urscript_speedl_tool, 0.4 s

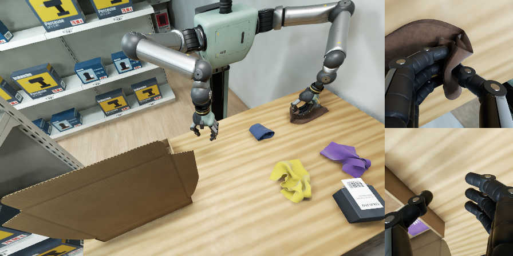R -15 620 507, 0 100 0, 99 0 -16, 45, tips 0 -32 145, 23 31 147, 0 31 147, -23 30 147. L 518 750 732, -27 96 2, -96 -27 12, 6, tips 0 11 143, 23 -9 145, 0 -13 146, -23 -10 145. Base. Camera 805, -9 74 66, 99 12 0

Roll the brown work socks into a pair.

speedl(in_tool([0.001, 0.001, 0.000, 0.00, 0.00, 0.00]), a=5) # right
rq_move(164) # right
set_thumb([0.000, 0.000, 0.000]) # right
set_index([0.000, 0.000, 0.000]) # right
set_middle([0.000, 0.000, 0.000]) # right
set_ring([0.000, 0.000, 0.000]) # right
speedl(in_tool([-0.001, -0.034, -0.002, -0.51, 0.09, -0.21]), a=5) # left
rq_move(255) # left
set_thumb([0.000, 0.000, 0.000]) # left
set_index([0.000, 0.000, 0.000]) # left
set_middle([0.000, 0.000, 0.000]) # left
set_ring([0.000, 0.000, 0.000]) # left
set_base([0.000, 0.000, 0.000])
